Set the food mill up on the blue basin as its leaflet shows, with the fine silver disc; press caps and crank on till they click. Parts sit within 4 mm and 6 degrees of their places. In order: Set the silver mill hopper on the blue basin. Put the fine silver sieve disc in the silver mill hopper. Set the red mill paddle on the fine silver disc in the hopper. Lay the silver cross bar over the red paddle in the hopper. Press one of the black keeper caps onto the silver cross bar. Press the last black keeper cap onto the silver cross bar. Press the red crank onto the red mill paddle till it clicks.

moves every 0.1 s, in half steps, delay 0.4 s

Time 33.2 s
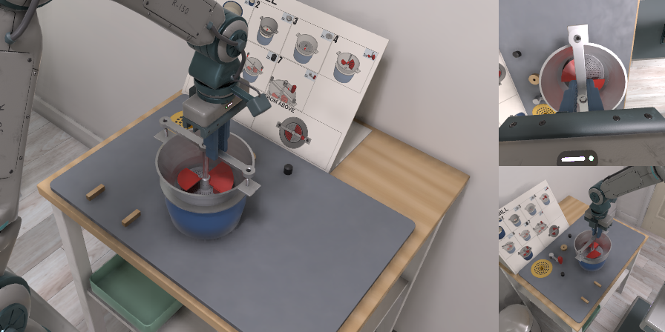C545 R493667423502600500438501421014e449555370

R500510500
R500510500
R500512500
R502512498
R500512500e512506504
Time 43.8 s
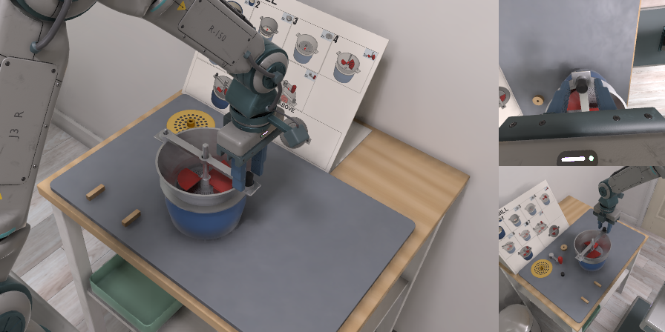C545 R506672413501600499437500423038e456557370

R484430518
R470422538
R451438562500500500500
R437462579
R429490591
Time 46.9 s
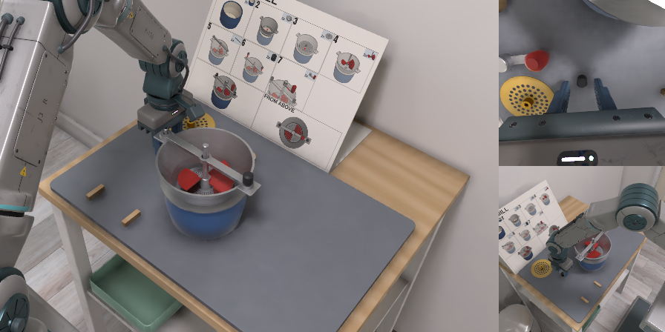C545 R467707464501600499437500422038e446586407

R500500500500500500462
hold
hold
hold
hold
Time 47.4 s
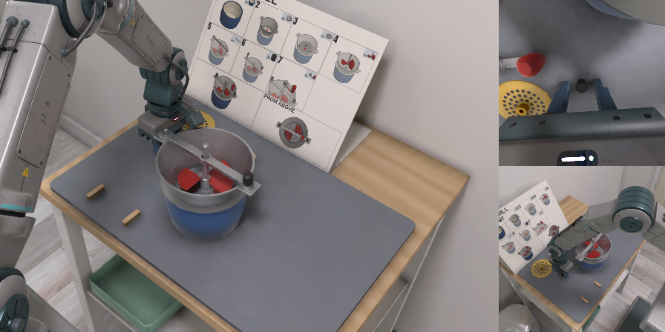C545 R467709464501600500437500422033e446587408

hold
R500480498
R500456498
R500426500
R500406498
R502392496
R502388490
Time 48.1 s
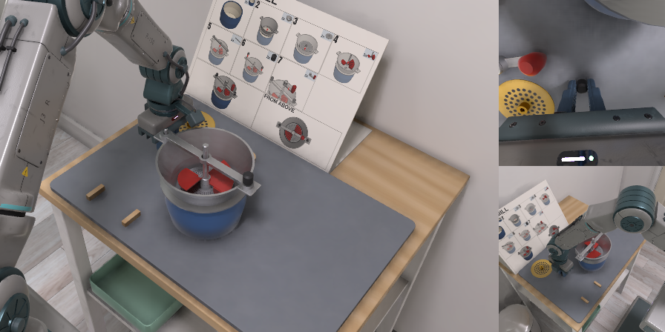C545 R467705464501600500437500422017e445585406

R502388484
R502390476
R504394466
R506404452
R509434430
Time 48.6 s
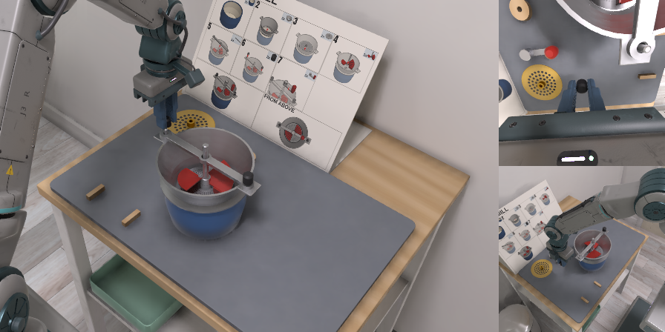C545 R467679462501600500437501422017e442571395

R511468416
R509508430
R506534458
R504544484
R502536496
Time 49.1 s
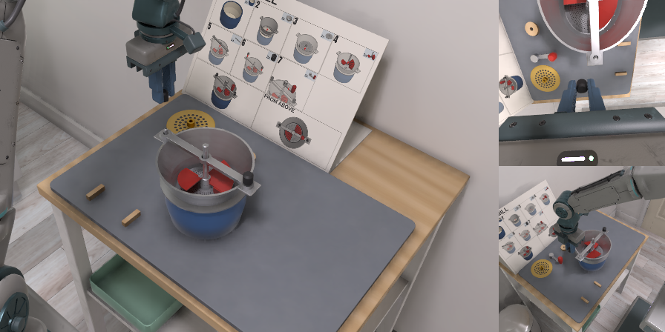C545 R469659447501600500437501422017e440558378

R500520498
hold
hold
hold
hold
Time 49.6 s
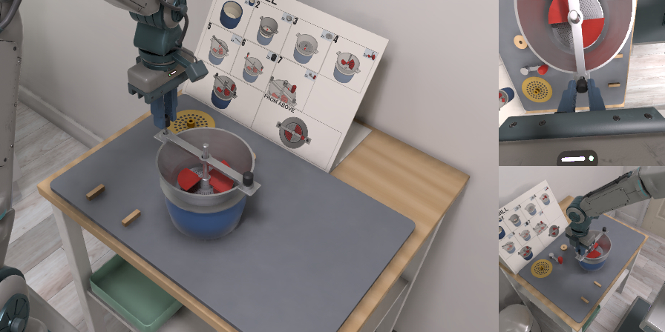C545 R470667442501600499437500422017e440558378

R502504502
R502508502
R502512500
R500512498
R500512500
R500512500
R500512500
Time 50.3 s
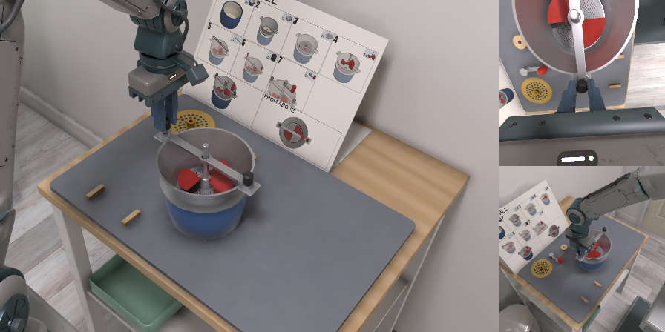C545 R470668442501600499437500422017e441558379

R500512500
R500512500
R500516500
R500510500
R500500502
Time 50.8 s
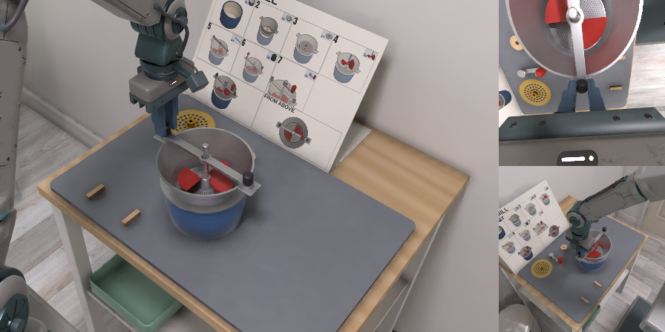C545 R470671442501600500437500422017e441559380

R500500500
hold
hold
hold
hold
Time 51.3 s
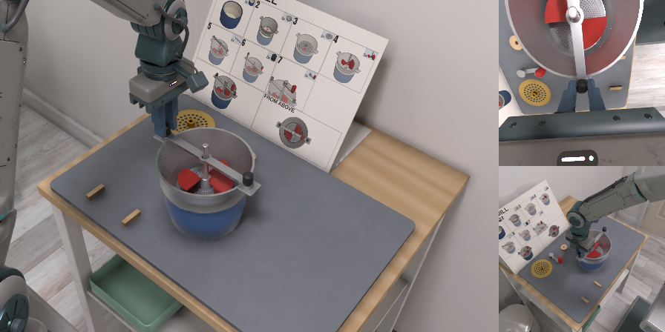C545 R470671442501600499437500422017e441559380

hold
R500498498
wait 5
R500500500
R500502500500500498525
hold
hold
hold
R502498500
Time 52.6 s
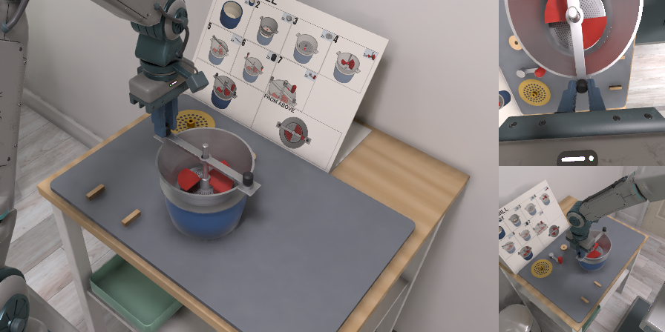C545 R470671442501600499437500422017e441559380

R500480500
R504458506
R516440526
R534442550
R549466574
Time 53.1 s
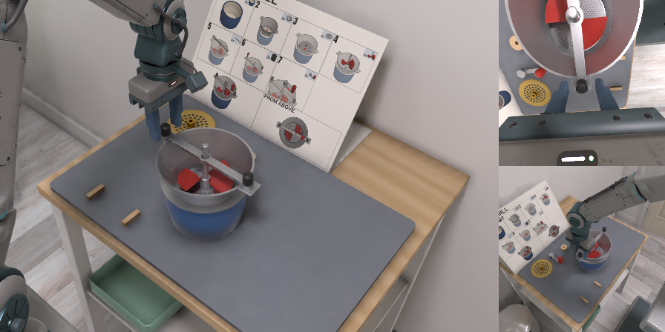C545 R470669442501600499437500422042e441559379

R555496588
R557524593
R557544591502500500500
R553562582
R547576570
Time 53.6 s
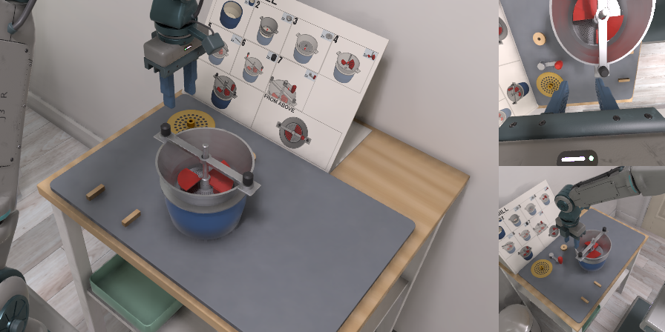C545 R478660455501600499437500422042e444564386

R539588560
R530598548
R520602534
R512598520
R506578510
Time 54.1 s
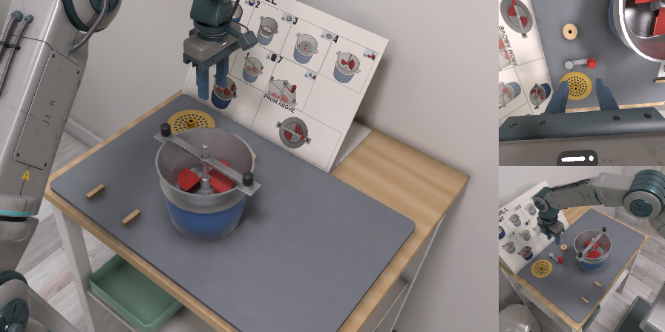C545 R491676475501600499437500422042e454585404

R504554504
R500526502
R500508500
hold
hold
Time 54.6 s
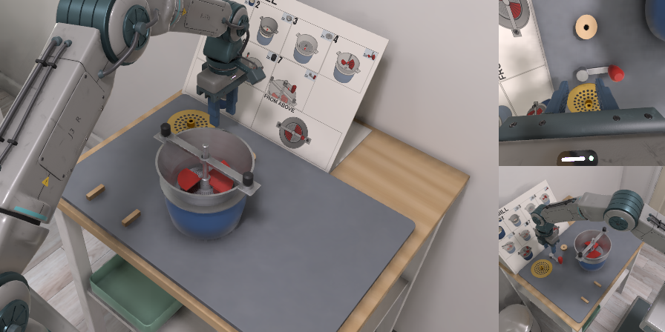C545 R495698480501600500437501422042e458600411

R498514498
R496528498500502500500
R496538498
R500536500
R500532500
R500526500
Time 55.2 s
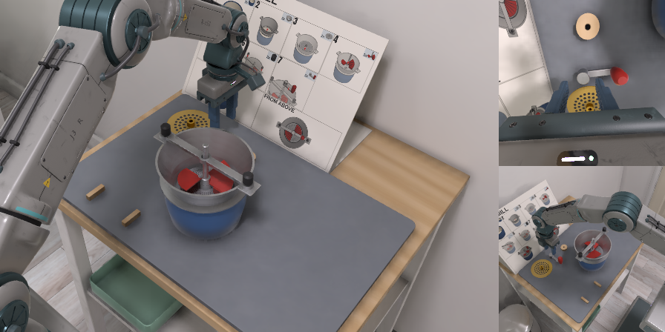C545 R494700480501600500437501422042e458602412

R500514500
hold
hold
R500500500500500500460
R500500500500500500460
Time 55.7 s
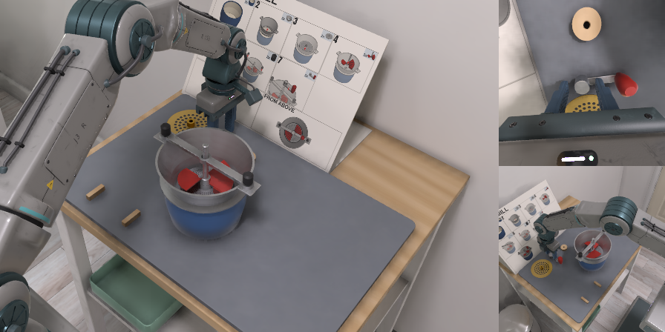C545 R494708480501600500437501423042e459606414

R500500500500500500463
hold
hold
hold
R500480498
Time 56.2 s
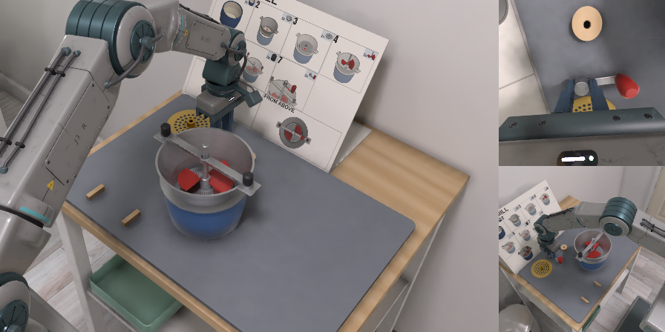C545 R494708480501600500437501423023e459606414

R502458498500498500500
R500426498500488500500
R500410498500480500500
R498406498500472500500
R498416496500466500500
R498422494500462500500
R498424490498462500500
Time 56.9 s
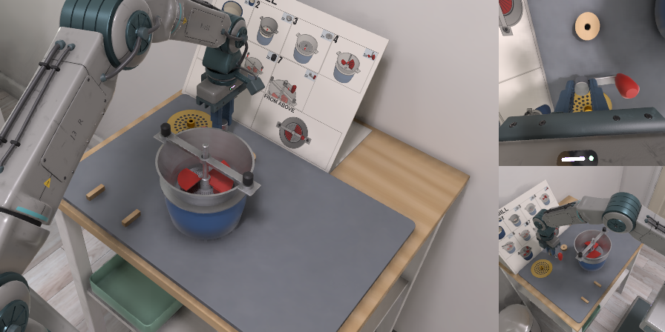C545 R494695480502600500443501418023e458598411

R500424484498462500500
R500426482500464500500
R498428476500464500500
R498430470500462500500
R496434464498462500500
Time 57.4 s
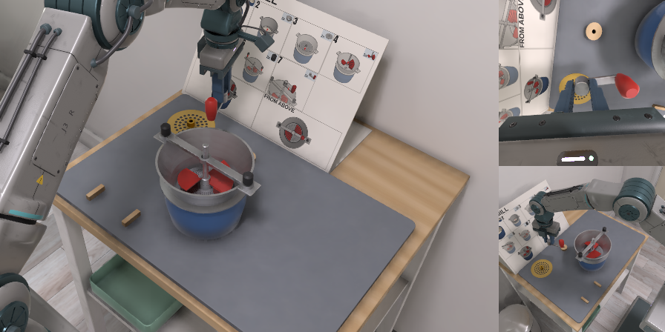C545 R494675477502600500471501404023e458587404

R498436458498464500500
R494440452498464500500
R494444446500462500500
R495450442500462500500
R493454438500464500500
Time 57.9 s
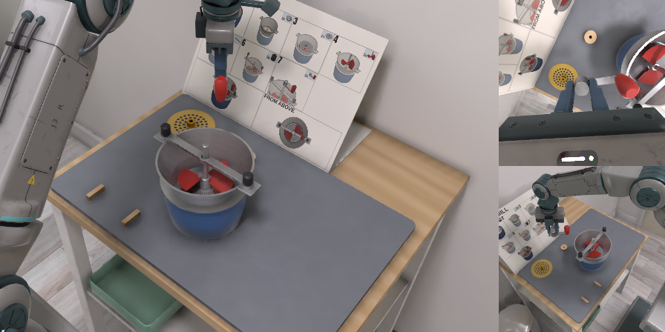C545 R494658469502600501504501400023e457575394

R493462434498464500500
R491470430498464500500
R493480428498462500500
R493490426498462500500
R493502426498464500500
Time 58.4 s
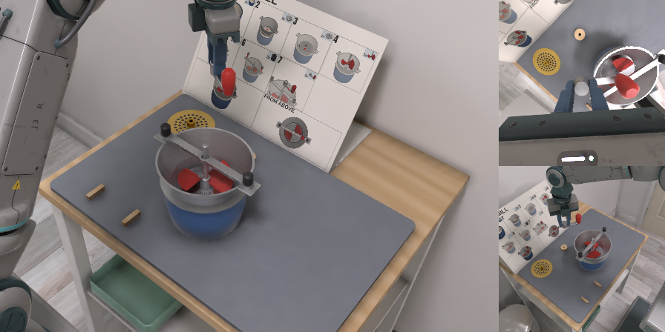C545 R492645453502600502539501408023e454562379

R493516426500464502500
R493538430500466502500
R495558438500470500500
R496566460498480500500
R498560482
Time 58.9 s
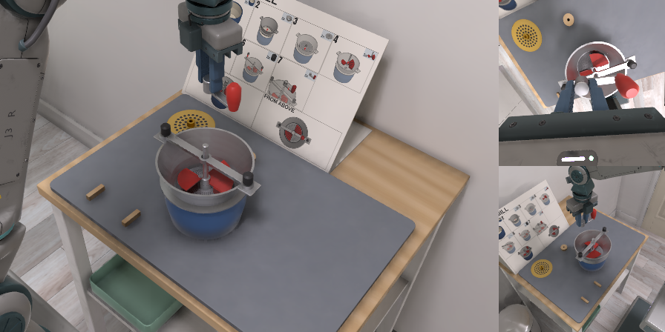C545 R490644436501600502564501424023e451553365

R500548496
R500536498
R500520500
hold
R500500500
